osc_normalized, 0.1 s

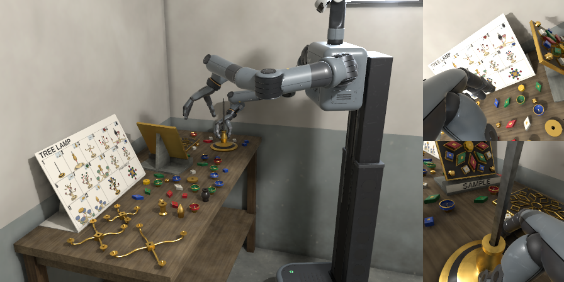R 482 -528 63, -6 47 -88, 99 14 0, 31, tips 17 22 123, 26 70 124, 6 69 124, -14 43 56. L 605 -21 342, 0 0 -100, -100 0 0, 96, tips 17 13 122, 29 -106 123, 6 -107 125, -18 -107 121. Base. Camera 570 1628 810, -1 -94 -34, -100 1 -2

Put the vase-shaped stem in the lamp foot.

[0.000, 0.000, 0.000, 0.000, 0.000, 0.000, 0.66, -0.018, -0.103, 0.049, 0.009, 0.060, 0.024, 0.000, 0.051, 0.020, 0.000, 0.000, 0.000, 0.000, 0.000, 0.000, 0.000, 0.000, 0.000, -1.00, 0.000, 0.000, 0.000, 0.000, 0.000, 0.000, 0.000, 0.000, 0.000, 0.000, 0.000, 0.000, 0.000, 0.000, 0.000]
